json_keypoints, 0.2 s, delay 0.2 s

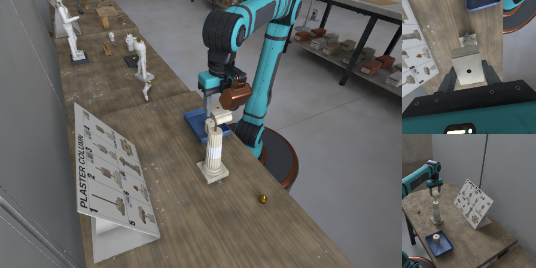R 471 93 301, 0 0 -100, -95 33 0, 56. Camera 913 439 717, -54 -50 -68, -69 72 2
{"arm": {"points": [470.3, 93.2, 420.9, 506.5, 80.7, 301.0, 434.8, 105.4, 300.7]}}

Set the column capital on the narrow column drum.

{"arm": {"points": [469.3, 93.5, 412.9, 503.8, 81.5, 293.1, 435.6, 105.1, 292.8]}}
